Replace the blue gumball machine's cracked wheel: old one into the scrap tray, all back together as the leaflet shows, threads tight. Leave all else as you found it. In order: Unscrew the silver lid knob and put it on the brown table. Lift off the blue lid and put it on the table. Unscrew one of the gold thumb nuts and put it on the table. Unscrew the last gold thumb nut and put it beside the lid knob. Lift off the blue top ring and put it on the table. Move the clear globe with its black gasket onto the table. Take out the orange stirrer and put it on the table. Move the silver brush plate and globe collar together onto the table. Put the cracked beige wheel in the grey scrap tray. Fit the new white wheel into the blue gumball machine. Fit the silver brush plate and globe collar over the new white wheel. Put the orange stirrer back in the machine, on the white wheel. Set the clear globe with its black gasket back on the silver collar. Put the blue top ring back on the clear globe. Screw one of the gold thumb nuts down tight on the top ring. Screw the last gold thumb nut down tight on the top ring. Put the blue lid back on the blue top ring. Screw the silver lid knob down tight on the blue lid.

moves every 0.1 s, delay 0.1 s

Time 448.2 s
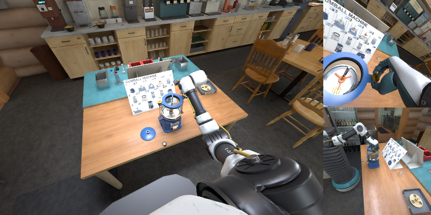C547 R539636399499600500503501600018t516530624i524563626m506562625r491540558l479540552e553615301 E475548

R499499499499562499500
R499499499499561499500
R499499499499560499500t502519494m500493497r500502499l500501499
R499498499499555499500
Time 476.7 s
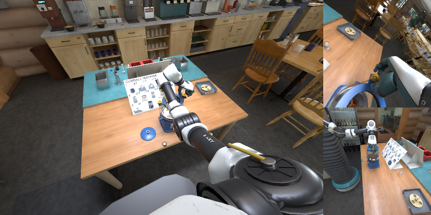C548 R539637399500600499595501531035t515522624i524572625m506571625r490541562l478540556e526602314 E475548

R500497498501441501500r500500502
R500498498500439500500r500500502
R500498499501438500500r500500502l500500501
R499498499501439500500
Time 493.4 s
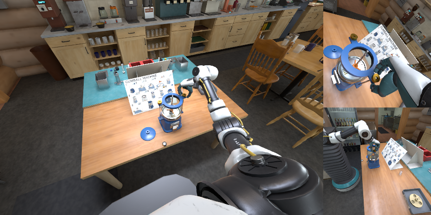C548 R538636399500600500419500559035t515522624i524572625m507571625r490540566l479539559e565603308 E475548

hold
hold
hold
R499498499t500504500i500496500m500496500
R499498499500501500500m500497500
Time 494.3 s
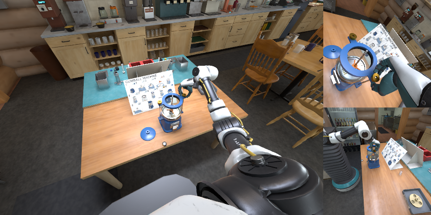C548 R539636399500600500420500560026t515527624i524568625m507568625r490540565l479539559e565603308 E475548

R500498499500502500500t500503500i500495500m500501500
R501499499500505499500t500503500i500500501
R501499498500521499500t500504500i500501500
R500499498500538500500t500504499i499496498m499497499r500500499l500500499
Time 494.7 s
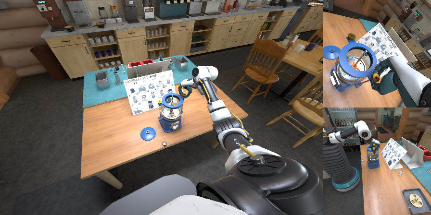C548 R539636399500600500422500563022t515529624i524565626m507568625r490540566l479539560e565604308 E475548

R499499498500551500500t501510497i498490497m499493498r500500497l501500497
R499498499500556500500t502516495i498486496m499489497
R499498499500549500500r500500497
R500498498501536499500t507517494r500500497l501500497
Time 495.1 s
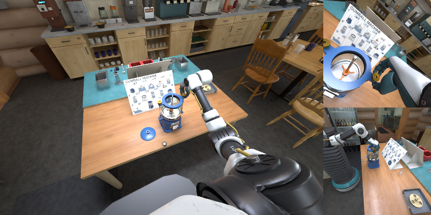C547 R539637399499600499471501596018t512531623i524564625m506565624r490540564l479539558e560612301 E475548

R501498498501520499500t510517495m500491497r500500497
R501498498500509499500t512517495r500500497
Rr500500497l500500498
hold
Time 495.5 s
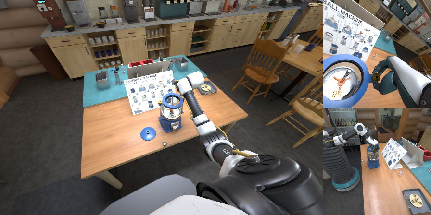C548 R539637399499600500505500600017t511532623i525562625m506565625r490540561l479539555e553615300 E475548

Rr500501497l500500498
R502498499500505499500
R502498499500520499500
R502498499500534500500t510517494i496489496m500491496r499501499l500501499
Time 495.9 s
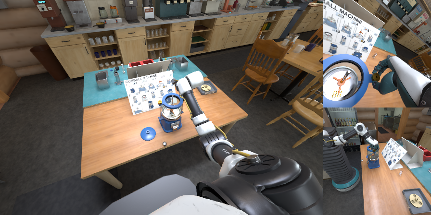C548 R539637399499600500507500600017t512532623i526562625m506565625r491540558l479539553e552615300 E475548

R502498499500543500500
R503498499500542499500
R503498498499533499500t513517494r500501499l500501499
R501498498500521499500
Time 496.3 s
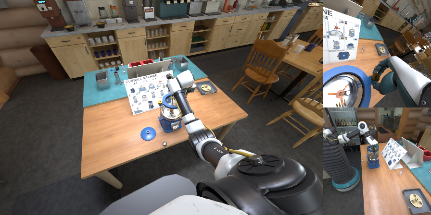C548 R539637399499600500553500585017t511531623i524563625m506563624r490541557l479540552e541615303 E475548

R500498499500511499500t514519494m500496499r500502499l500501499
hold
Ri497487496m500501501
Rt512518494m500499500
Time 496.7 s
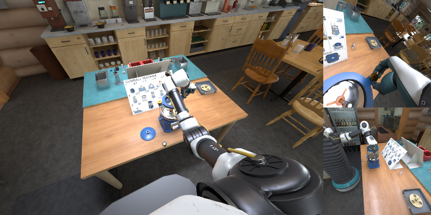C547 R540637399500600500568500573015t513531624i524564625m506558622r490543556l478541551e536613305 E475548

R497498501t510516495i498488497
Rt505507498i500495498
Rt500499500i501500500m500501500
R497491501t500497500i500502500m500503500
R497481501t501496500i500504500m500505500
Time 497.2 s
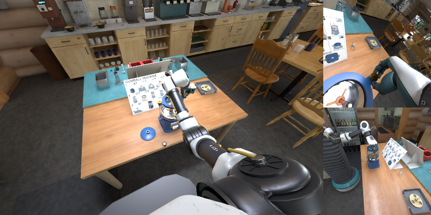C547 R539637399500600500569500573017t512530624i524565625m506558623r490543556l478541551e535613305 E475548

R494472500500495501500t502492500i500509499m500511501r500499502l500499501
R492471497500489500500t502492500i500507500m500511502r500498506l501498505
R487476494500480500500t501494500i500504500m500509502r500499505l500499504
R483484492500473500500r500499503l500499503
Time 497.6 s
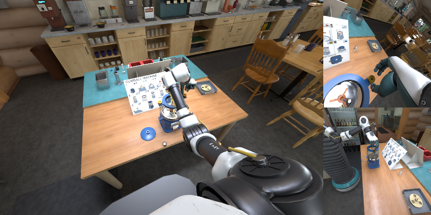C548 R537628399500600500562500579035t514522624i524573625m506570624r490541559l478540554e535611306 E475548

R480490492500469500500t501500501m500502501r500498504l500500502
R479492493500468500500
R479492493500468500500l501500502
R479493493500469500500r500500502
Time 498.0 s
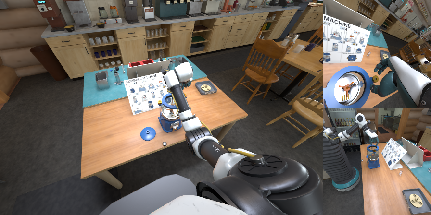C547 R530624396500600500525500597037t515521625i524573625m506573625r490539564l478540556e538614304 E475548

R479493492500468501500l500500502
R479494492500468501500r500501501l500500502
R479495492500468501500r500501501
R479496493500469500500
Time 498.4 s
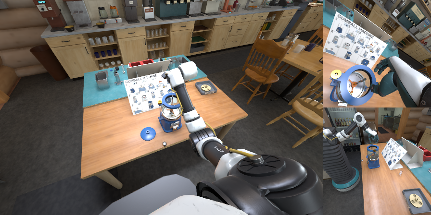C548 R522622394500600500483500598037t515521625i524573625m506573625r490540565l478540559e542614303 E475548

R479497493500469500500
R479498493500468500500
R479501492500468501500
R479502492500468501500
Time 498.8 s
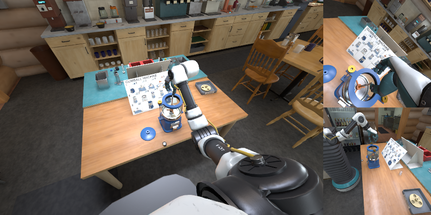C548 R514622392501600500443501582037t515521625i524573625m506573625r490540566l478540559e544613305 E475548

R479505492500469501500
R479505493500469500500
R479505493500469500500
R479504492500468500500
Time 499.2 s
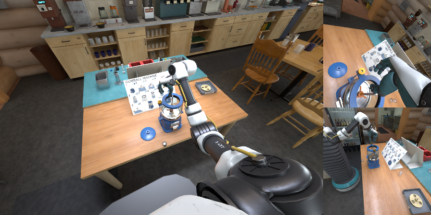C548 R506625389501600500414501552037t515521625i524573625m506573625r490540566l478540559e543610308 E475548

R481504492500471501500
R484502493500476501500
R489500495500484500500
hold
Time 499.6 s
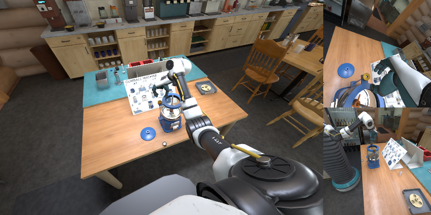C548 R499627387500600500402500517037t515521625i524573625m506573625r490540566l478540559e538605312 E475548

hold
hold
R499505494500494500500
R498511490500487500500
R498516488500483500500
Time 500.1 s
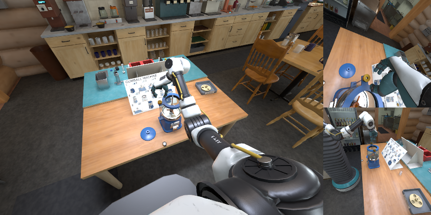C548 R499627386500600500401500512037t515521625i524573625m506573625r490540566l478540559e536604313 E475548

R499516491500483500500
R499515494500484500500
R499513497500487500500
R499507498500492500500
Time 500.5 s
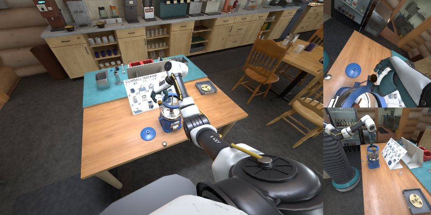C548 R498634383500600500401500490037t515521625i524573625m506573625r490540566l478540559e535604313 E475548

R499502498
R499498498500499500500
hold
hold
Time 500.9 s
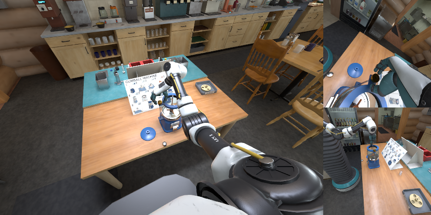C548 R498636383500600500402500482037t515521625i524573625m506573625r490540566l478540559e534603314 E475548

R500498499500501500500t500512500i500488500m500488500
R500499499500502500500
Rt500506500i500494500m500495500
R500499498500502500500t500506498i500499499m500499499r500500499
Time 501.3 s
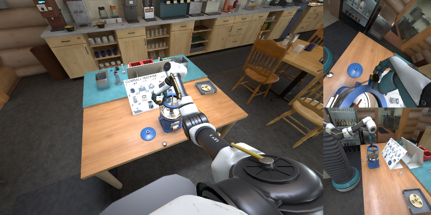C548 R498636383500600499401500484021t515528625i524564626m506564626r490540566l478540559e534603314 E475548

Rt501514495i499497498m500496497r500500497l501500498
R499499499500502500500t502520493i499492497m500491496
R499499499501502500500r500500497l501500497
R499498499501506500500i499491497m499490496r500500497
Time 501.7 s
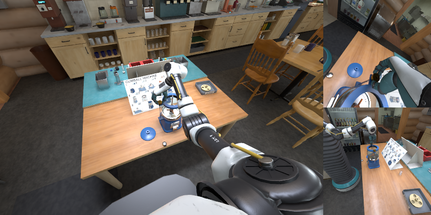C548 R498637383500600499401500486019t516531624i524564625m507565625r490540563l479540557e534603314 E475548

R499498499500523500500i498492498r500500497l500500498
R499499499500544500500r500500497l500500498
R499498499500557500500r500500497l500500498
R499498499501558500500
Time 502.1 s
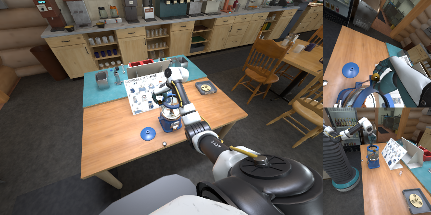C547 R498637383500600499403500523017t511531623i524563625m505564625r490540560l479540555e537609309 E475548

R499498500501547500500t508517495r500501497l500501498
R500498501501531500500t511517495l500501498
R501498502500516499500
R500498501500507499500t514518495r499501499l500501498
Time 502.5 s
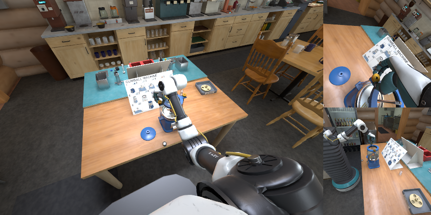C547 R498637383499600500429500571017t509532623i524563625m506563624r490541557l478541552e535619298 E475548

hold
Ri498491497m500494498r499501499l500501499
hold
R499498498t506509498i499495499m500497499
Rt500499500i500499500m500499500
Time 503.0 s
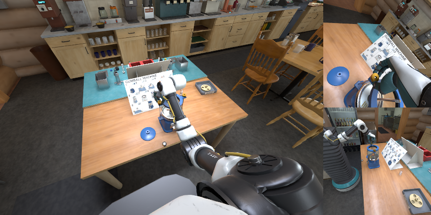C548 R498637383500600500431500573017t511531624i524564625m506563624r490542556l478542551e533619296 E475548

R499493498t500498500i500502500m500502500
R499483498t501496500i500504500m500504500
R495475492500499500500t502491500i500509500m500509500r500500502l501499502
R489473481500497500500t504491500i500507500r500499504l500499502
R481481466500494500500t503494500l501498506
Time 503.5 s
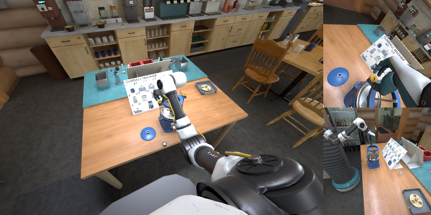C548 R498632383500600500431500573026t511527624i524568625m506567625r490542556l478542551e533618298 E475548

R475490453500492500500r500499506l500499503
R471501447500490500500t501500500l501498504
R470509449500490500500m501500500r500500504l501499503
R473521460499490499500
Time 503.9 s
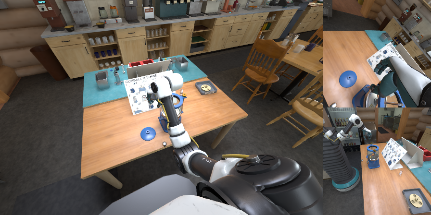C547 R489627367500600500425500566037t514521624i524572625m506572625r490540563l478540556e524622289 E475548

R478534474499491499500r500500502
R486546491499493500500l500500501
R492555504500495500500l500500501
R496559513500495500500r500500501
